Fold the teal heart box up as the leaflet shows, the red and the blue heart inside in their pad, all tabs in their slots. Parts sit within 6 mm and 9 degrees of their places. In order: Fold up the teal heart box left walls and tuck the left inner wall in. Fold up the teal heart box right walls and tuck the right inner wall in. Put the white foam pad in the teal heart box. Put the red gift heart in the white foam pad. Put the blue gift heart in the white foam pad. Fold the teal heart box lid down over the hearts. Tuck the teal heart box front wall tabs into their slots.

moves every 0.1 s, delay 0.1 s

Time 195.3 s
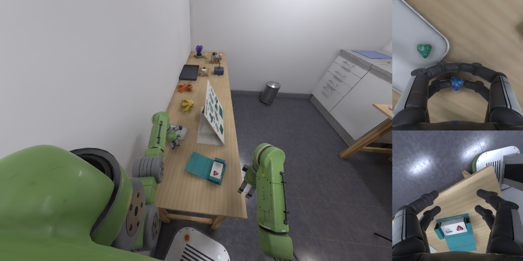C548 R557658303501600500442501418072t518456646i518544646m482544647r482456647e548620230 L462682380518598509538502407000t518508630i518496630m482482630r482518630e453612299 E524547

L500503498
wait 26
Lt500499499i500503498r500497499
Lt500505500i500495499m500500499r500500499
Lt500512502i500485501m500495500r500504500
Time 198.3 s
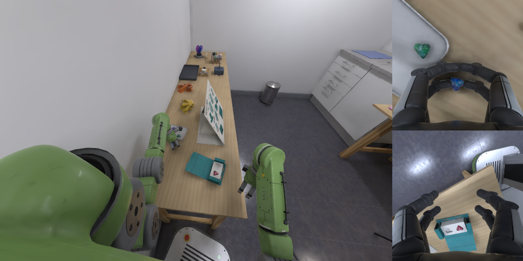C548 R557658303501600500442501418072t518456646i518544646m482544647r482456647e548620230 L462683380518598509538502407000t518508630i518496630m482482630r482518630e453613299 E524547

Lt500515501i500480500m500493500r500506500
Li500484501r500506501
Lr500503500
Lr500501500
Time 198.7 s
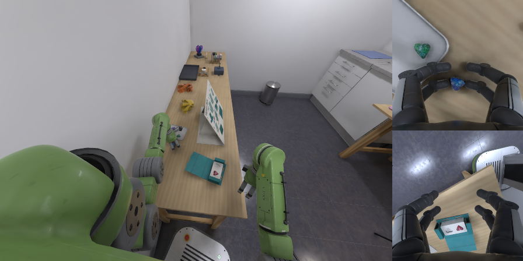C548 R557658303501600500442501418072t518456646i518544646m482544647r482456647e548620230 L462683380518598509538502407028t518523631i518479630m482477630r482523630e453613299 E524547

hold
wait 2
L500497499i500499500r500501500
L500494499
L500490500499495501500t500501500i500498500m500499500r500502500
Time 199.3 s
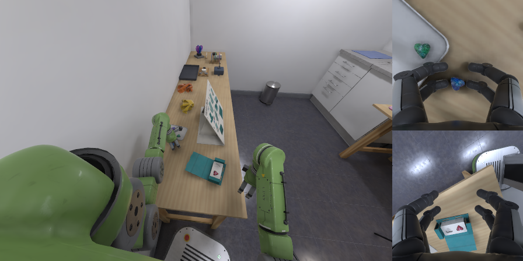C548 R557658303501600500442501418072t518456646i518544646m482544647r482456647e548620230 L462683380518598509538502407033t518525631i518476631m482475630r482524630e453613299 E524547

L499486501498481502500
L497485502496468504500i500499500r500501500
L496490502495460505500
L496495504495458505500e505496507
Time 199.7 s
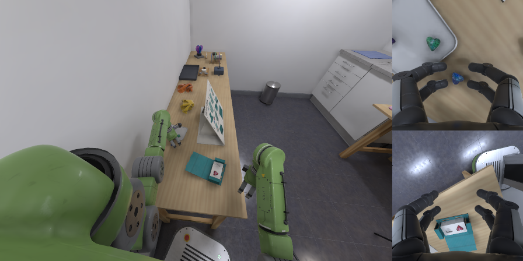C548 R557658303501600500442501418072t518456646i518544646m482544647r482456647e548620230 L461678381513599510561500421036t518525631i518474631m482475630r482526630e454610299 E524547

L496500503495461504500e504499509
L497501503496470503500e503497509
L498499501498485502500
L499499499500496501500
